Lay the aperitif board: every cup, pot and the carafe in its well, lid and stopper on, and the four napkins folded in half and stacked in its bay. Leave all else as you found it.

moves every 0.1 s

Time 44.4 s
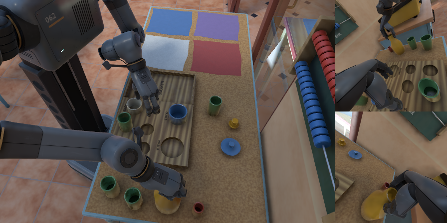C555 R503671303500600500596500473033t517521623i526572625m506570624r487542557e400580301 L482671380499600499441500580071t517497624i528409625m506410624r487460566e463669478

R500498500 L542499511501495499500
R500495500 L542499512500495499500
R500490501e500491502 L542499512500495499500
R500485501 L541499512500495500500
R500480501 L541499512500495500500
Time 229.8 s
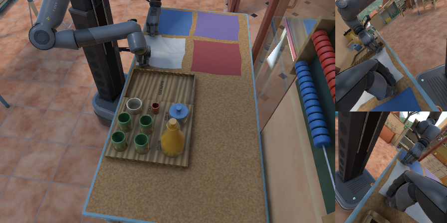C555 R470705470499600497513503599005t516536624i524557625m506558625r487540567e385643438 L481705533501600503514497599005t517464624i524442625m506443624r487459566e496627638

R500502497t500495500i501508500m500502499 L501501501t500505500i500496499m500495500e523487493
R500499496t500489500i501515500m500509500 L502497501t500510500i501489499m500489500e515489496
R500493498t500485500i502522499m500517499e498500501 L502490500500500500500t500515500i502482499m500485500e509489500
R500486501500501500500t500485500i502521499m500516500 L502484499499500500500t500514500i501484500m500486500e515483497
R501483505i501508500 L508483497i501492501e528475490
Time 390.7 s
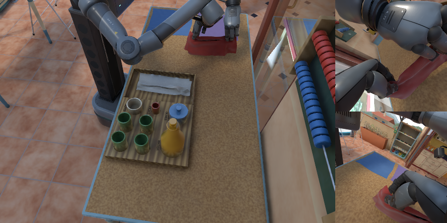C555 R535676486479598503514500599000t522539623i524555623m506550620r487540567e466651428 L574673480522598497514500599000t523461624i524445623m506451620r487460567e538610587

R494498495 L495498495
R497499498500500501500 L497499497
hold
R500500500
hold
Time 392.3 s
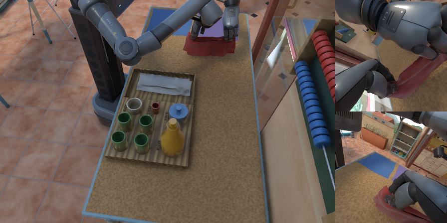C555 R533676485478598503514500599000t522539623i524555623m506550620r487540567e465651427 L573673479522597497514500599000t523461624i524445623m506451620r487460567e538610587

R487500497 L488500497
R482500496 L482500496
R476501495 L476500494
R472501493 L473501493
R471501492 L471501493e499493499
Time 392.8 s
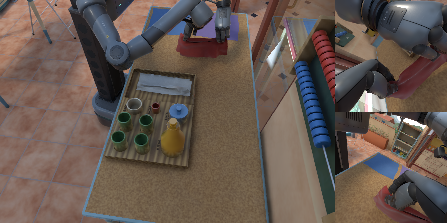C555 R523676483479598503514500599000t522539623i524555623m506550620r487540567e455653422 L562673477523597497514500599000t523461624i524445623m506451620r487460567e537608587

R471500493 L470501493
R470501493 L470501493
R470501493 L470501492
R470501493 L471501492
R471501492 L471501492
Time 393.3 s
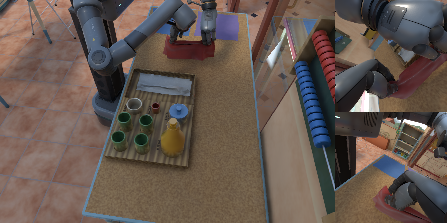C555 R506677479479598503514500599000t522539623i524555623m506550620r487540567e440654416 L546674473523597497514500599000t523461624i524445623m506451620r487460567e537607585

R471501491 L470501492
R471501490 L471501490499500500500
R472501488 L472502488
R474502486 L474502486e501503484
R477503485501500501500 L477502484e500501481
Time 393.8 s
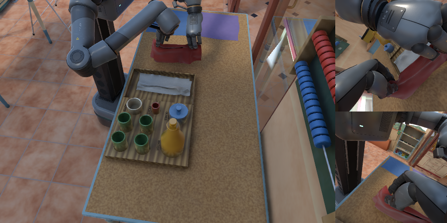C555 R492677474479598502514500599000t522539623i524555623m506550620r487540567e423650412 L532675468523597496514500599000t523461624i524445623m506451620r487460567e538609579

R480502485 L480502485
R484502487 L484502488
R488501490 L488501490
R492501494 L492501493
R495501496 L495501496
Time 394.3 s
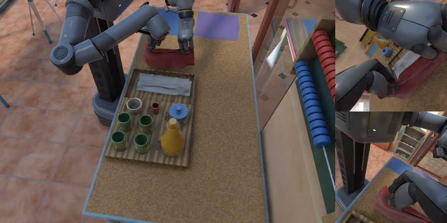C555 R483678467478598503514500599000t522539623i524555623m506550620r487540567e411647411 L522676461523597497514500599000t523461624i524445623m506451620r487460567e538610572

hold
hold
hold
hold
hold
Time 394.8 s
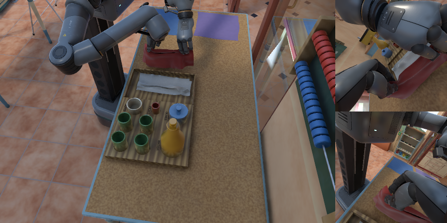C555 R482679466478597503514500599000t522539623i524555623m506550620r487540567e411646411 L522676460523597496514500599000t523461624i524445623m506451620r487460567e538610571

hold
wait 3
R499501498 L499501497
R499502494 L499502494
R498504489 L498504489
R498505485 L497506485
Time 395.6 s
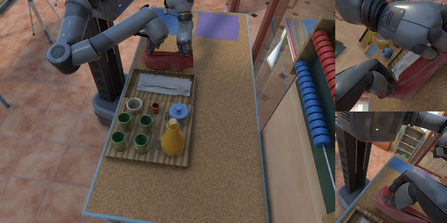C555 R482680463478597503514500599000t522539623i524555623m506550620r487540567e409646411 L521677457522597497514500599000t523461624i524445623m506451620r487460567e537611569

R497507482 L498507482
R497508481499500500500 L498508481501500500500
R497508480499500499500 L497508480501500501500
R497508480499500498500 L497508480500500502500
R497509481499500498500 L498508481499500502500
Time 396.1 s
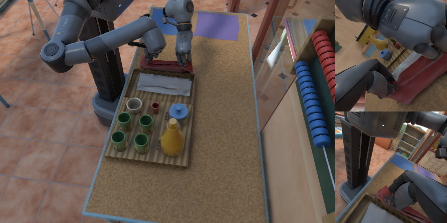C555 R480684452480598502514500599000t522539623i524555623m506550620r487540567e404644412 L520682446520598498514499599000t523461624i524445623m506451620r487460567e535615558

R497509482499500498500 L498509482500500502500e494503482
R497509482499500497500 L498510482500500503500
R497510481499500496500 L498510482500500504500
R496511482500500496500 L499510482500500504500
R496511482499500496500 L499510482500500504500
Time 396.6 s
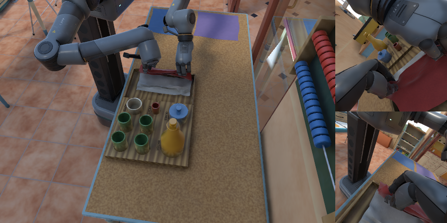C555 R478690442486599502514500599000t522539623i524555623m506550620r487540567e398644413 L519688436514599499514499599000t523461624i524445623m506451620r487460567e531619548

R497511483499500496500 L498511482500500504500
R497511483499500495500 L498511483500500505500
R497511483499500494500 L499512483500500505500
R496511484499500495500e490500504 L499512484500500505500
R497510486499500496500e491499503 L499511486500500504500
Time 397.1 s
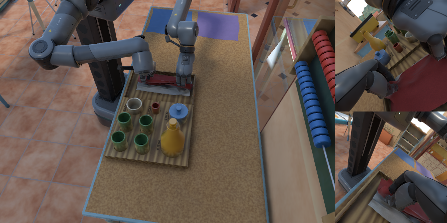C555 R477696433495600500514500599000t522539623i524555623m506550620r487540567e393644415 L517694427504600500514500599000t523461624i524445623m506451620r487460567e526625539

R498509489499500496500e493500503 L500508489500500504500
R498506493499500497500 L500506492500500503500
R499503496499500498500 L500504496
R500502498 L499502498
L500500500500500500500
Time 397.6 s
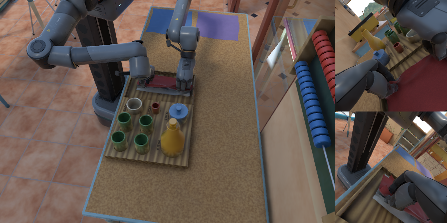C555 R477698430500600499514501599000t522539623i524555623m506550620r487540567e390644416 L517697424501600500514500599000t523461624i524445623m506451620r487460567e523628535

hold
hold
L500499498
L500499496
R499500499 L499499494
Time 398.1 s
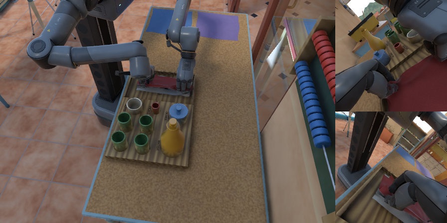C555 R477698430500600499514501599000t522539623i524555623m506550620r487540567e390645416 L517697423501600500514500599000t523461624i524445623m506451620r487460567e522628534

R499500498 L499499493
R500500498 L499499492
R500499498 L498499492
L499499493
L500499495
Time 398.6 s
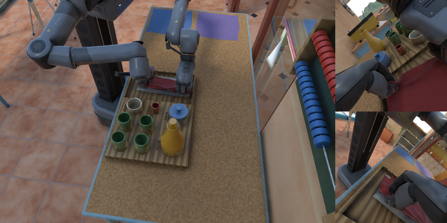C555 R477698429500600499514501599000t522539623i524555623m506550620r487540567e390644416 L516696418500600500514500599000t523461624i524445623m506451620r487460567e518629530

R500500500
L500500500
hold
hold
R500498501501500500500 L500498502
R500496502501500501500 L500495505500499499500
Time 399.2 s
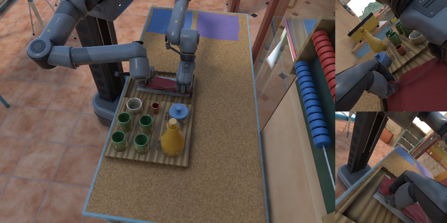C555 R477698429499600500514500599000t522539623i524555623m506550620r487540567e390644416 L516696419501600500514500599000t523461624i524445623m506451620r487460567e518629530

R500492504501500502500 L501490510500499497500
R501487507501500504500 L501486514499500496500e515484515
R503481510501500505500 L502482518499500495500e516479517
R503477514501500507500 L502478521499500494500
R503476518501500507500 L502477523499500494500
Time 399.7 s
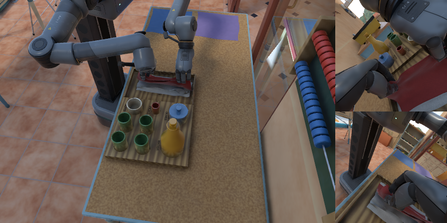C555 R477689434490599502514500599000t522539623i524555623m506550620r487540567e394641414 L517686428510599498513501599000t523461624i524445623m506451620r487460567e526620539

R504477522501500507500 L502478524500500494500
R505477524501500507500 L503478524500500494500
R506479524502500506500 L504479525500500494500
R507483526501500504500 L506482527500500496500e509482525
R509486529501500503500e518502495 L507486529500500497500
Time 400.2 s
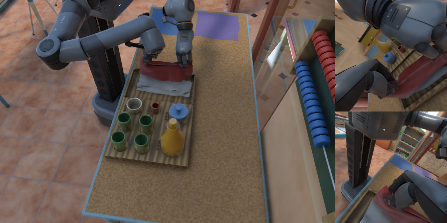C555 R480679446480598503514500599000t522539623i524555623m506550620r487540567e402640411 L520676440520598497513501599000t523461624i524445623m506451620r487460567e533611552

R510489531 L509489530
R511491531 L510490530
R510494531500500501500 L510494531
R509496532 L509497532501500499500
R508499533 L508500532
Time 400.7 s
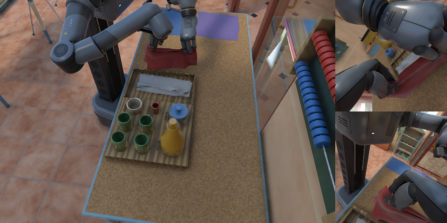C555 R486674465477597503514500599000t522539623i524555623m506550620r487540567e414643410 L525672459523597497513500599000t523461624i524445623m506451620r487460567e537607569

R507501533 L507502533
R507502532 L507503533
R507502532501500499500 L508503532e499496532
R507503532 L507503532500500501500e497495531
R506503532 L506503531
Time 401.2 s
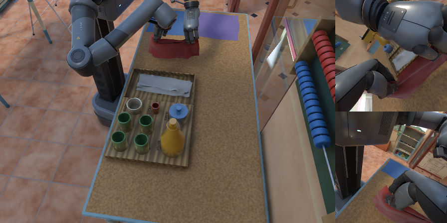C555 R489676481478597503514500599000t522539623i524555623m506550620r487540567e425650411 L529673475522597497513500599000t523461624i524445623m506451620r487460567e537606587

R505504529 L505504529
R504505526 L504505525
R503505520 L503505520
R502504515 L503505515
R501503511 L502504510
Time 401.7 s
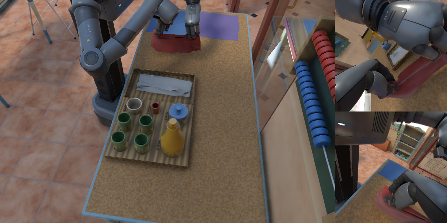C555 R492678494478597504514499599000t522539623i524555623m506550620r487540567e434654414 L532676488522597497513500599000t523461624i524445623m506451620r487460567e535606599

R500502507 L500502507
R500501503
L500500501
hold
hold
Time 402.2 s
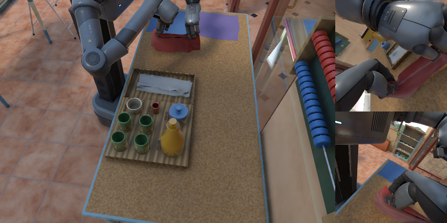C555 R492679495478598504514499599000t522539623i524555623m506550620r487540567e435655415 L532676489522598497513500599000t523461624i524445623m506451620r487460567e534606601

hold
hold
hold
hold
hold
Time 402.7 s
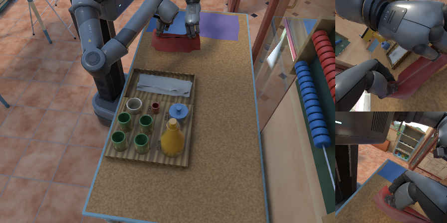C555 R492679495478598504514499599000t522539623i524555623m506550620r487540567e435655415 L532676489522598497513500599000t523461624i524445623m506451620r487460567e534606601

hold
L500500500
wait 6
R500502499 L500502499
R499505497 L500505497
R499509494499500499500 L499510494500501501500
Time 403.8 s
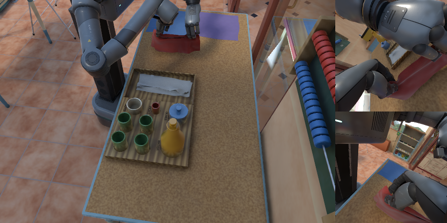C555 R492680495478598504514499599000t522539623i524555623m506550620r487540567e434655415 L532677488522598497513500599000t523461624i524445623m506451620r487460567e535607600

R499513491 L499514491
R497515488499500498500 L498515488501500502500
R497515486500500497500 L498514486501500503500
R496513485500500497500 L497513485500500503500
R495512484499500497500 L497513484500500503500
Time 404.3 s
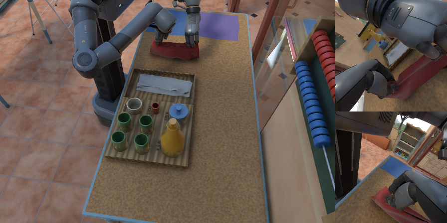C555 R490687488482598503514500599000t522539623i524555623m506550620r487540567e426655414 L530685482517598498514500599000t523461624i524445623m506451620r487460567e537612593

R495511484499500496500 L497512484500500503500e503506480
R495511483499500496500 L496511483500500503500
R494511483499500496500 L496510483500500504500
R494510483499500496500 L496511483500500505500
R494510483499499496500 L496510483500500504500
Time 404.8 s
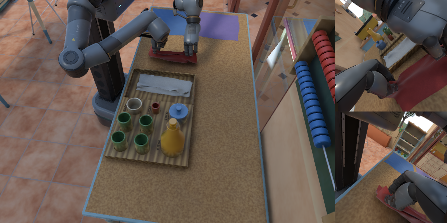C555 R488693479490599501514500599000t522539623i524555623m506550620r487540567e415652412 L528691472510599499514500599000t523461624i524445623m506451620r487460567e539616582

R495509483499500496500 L495510483500500504500
R494509482499500496500 L495509482501500504500
R494508482500500495500 L496507482501500504500
R494506484500500496500 L496505484500500503500
R495504487499500497500 L497504487500500503500
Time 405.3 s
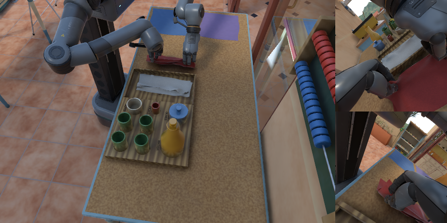C555 R485698469498600501514500599000t522539623i524555623m506550620r487540567e404646412 L525696463502600500514499599000t523461624i524445623m506451620r487460567e538620572

R497502491499500498500 L498503491
R499501495 L499501495500500501500
R499501497
hold
L500500500
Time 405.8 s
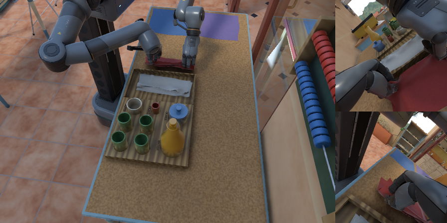C555 R484698466499600500514500599000t522539623i524555623m506550620r487540567e401644412 L525697460500600501514499599000t523461624i524445623m506451620r487460567e538621569

hold
R500499501
R501497503 L501497502
R502495505500500501500 L502494505499500499500
R504490509501500502500 L503489509499499497500e501489510
R506486513501500503500 L504486512499499496500e501487513
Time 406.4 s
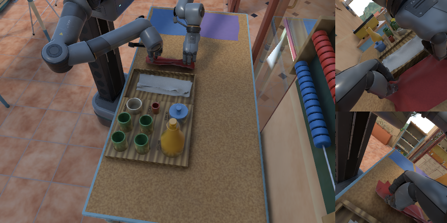C555 R485695469497600500514500599000t522539623i524555623m506550620r487540567e404645412 L526693463503600499513500599000t523461624i524445623m506451620r487460567e538618571

R507482515501500504500 L505482515499500496500
R508480518501500505500 L506480518500500496500
R510480520501500505500 L508479520500500495500
R510482522501500505500 L508482521499500495500
R510484523501500505500 L508484522499500496500
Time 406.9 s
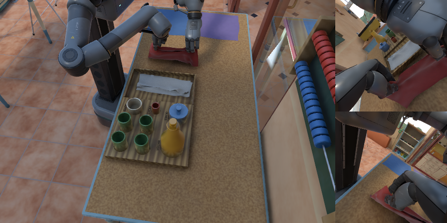C555 R490685480488599502514500599000t522539623i524555623m506550620r487540567e417649411 L530683473512599497513501599000t523461624i524445623m506451620r487460567e538612583

R510485523501500504500 L509484523500500496500
R510486524501500503500 L509486524500500497500
R509489525500501503500 L508489525500500497500
R508493527 L507493527
R506497529 L506497529
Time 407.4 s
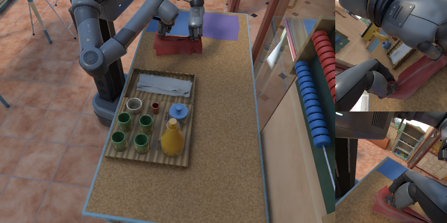C555 R495680494483598502514500599000t522539623i524555623m506550620r487540567e434653414 L535677487517598497513501599000t523461624i524445623m506451620r487460567e535607598

R505500529 L506501529e490492525
R505503526 L505504526
R503512515501499499500 L503512515
R500521502501500498500 L500522502501500502500
R497523490500500497500 L499524489501500504500
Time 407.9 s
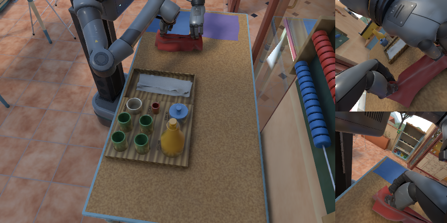C555 R496686502484599503514500599000t522539623i524555623m506550620r487540567e440658418 L536684495515599498513500599000t523461624i524445623m506451620r487460567e532607606

R496521481499500495500 L497521481501500504500
R495519478500500494500 L496519478501500504500
R494519478500500495500 L496519478500500505500
R494518478499500495500 L496518478500500505500
R494518478499500495500 L496518479501500505500
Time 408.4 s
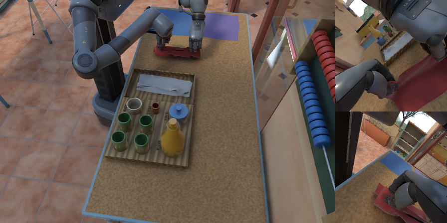C555 R494695491493600502514499599000t522539623i524555623m506550620r487540567e426657414 L534694484507600499513500599000t523461624i524445623m506451620r487460567e537615593

R494517479499500496500 L496517479500500504500
R495514479499500496500 L496515479500500503500
R496511482499500497500 L497511482500500503500e502506480
R496508486499500498500 L498508486
R497505490 L499505490500500501500
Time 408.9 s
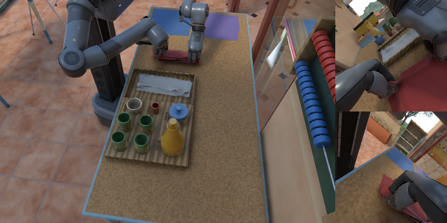C555 R491703480500600500514500599000t522539623i524555623m506550620r487540567e415653413 L532701474500600500514500599000t523461624i524445623m506451620r487460567e539620581

R499503494500500499500 L498503494
R500502497 L499501497
hold
hold
hold
hold
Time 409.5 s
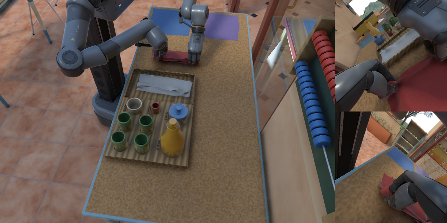C555 R491704479501600500514500599000t522539623i524555623m506550620r487540567e413652413 L532702472500600500514500599000t523461624i524445623m506451620r487460567e539621580

L501502500497500500500i499507498
L501503499496500500500
L501504499495500501500i499507497
L501503498495500501500
L501503499496500500500
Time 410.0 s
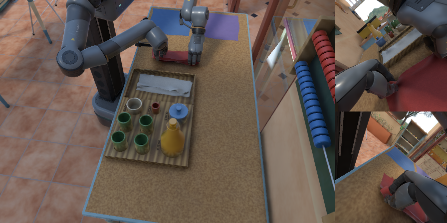C555 R491704479501600500514500599000t521539623i524555623m506550620r487540567e413652413 L532703472499600492514508599000t522462624i524445623m506451620r487460567e539624582

L501502499497500500500
hold
L500501500
hold
hold
hold
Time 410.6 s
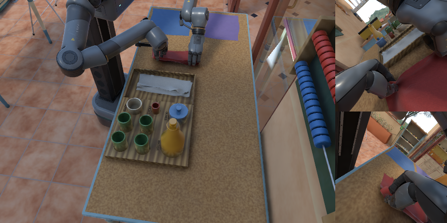C555 R491704479501600500514500599000t521539623i524555623m506550620r487540567e413652413 L532704471499600491513509599000t523462624i524445623m506451620r487460567e539625583

Li501490502m500489504
hold
Li501491501m500489503
Lm500492501
hold
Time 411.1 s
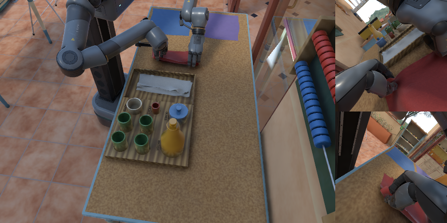C555 R491704479501600500514500599000t522539623i524555623m506550620r487540567e413652413 L532704471499600491513509599004t523457622i525435624m506436624r487460567e539625583

Lm500497501
hold
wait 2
L500501501497500501500
L500502501493501501500
L500502501492501501500
